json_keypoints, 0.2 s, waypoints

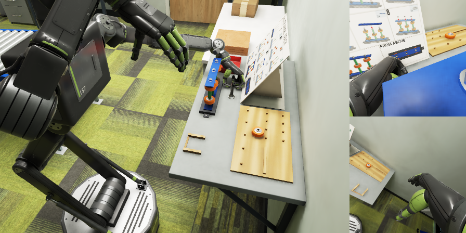R 405 -134 1283, 0 0 -100, 100 0 0, 96, tips 15 -12 123, 21 106 124, 4 106 125, -13 107 122, -28 104 102. L 552 459 800, 2 -51 -86, -100 5 -5, 9, tips 18 -30 107, 18 -65 108, 6 -43 74, -10 -40 66, -21 -39 59. Base. Camera 599 -653 1599, -22 71 -67, 96 27 -3
{"right": {"points": [405.0, -134.4, 1403.1, 346.7, -134.3, 1283.2, 462.7, -134.4, 1282.9], "thumb": [15.0, -11.9, 123.1], "index": [21.1, 105.6, 124.2], "middle": [4.0, 106.2, 125.3], "ring": [-12.5, 106.7, 121.6], "little": [-28.1, 104.3, 102.2]}, "left": {"points": [549.4, 520.3, 903.1, 537.1, 459.7, 799.2, 566.4, 458.2, 800.8], "thumb": [17.5, -29.5, 106.6], "index": [17.5, -64.7, 107.6], "middle": [6.4, -43.3, 74.4], "ring": [-10.1, -40.1, 65.8], "little": [-21.4, -38.9, 59.5]}, "base": [0.0, 0.0, 0.000]}

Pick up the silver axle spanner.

{"right": {"points": [405.0, -134.4, 1403.0, 346.8, -134.3, 1283.2, 462.8, -134.4, 1282.9]}, "left": {"points": [549.9, 519.7, 902.8, 537.8, 459.1, 799.0, 566.8, 457.6, 800.5], "thumb": [17.5, -30.5, 106.1], "index": [17.4, -64.9, 107.4], "middle": [6.4, -43.3, 74.5], "ring": [-10.0, -40.1, 66.2], "little": [-21.1, -38.9, 59.8]}}
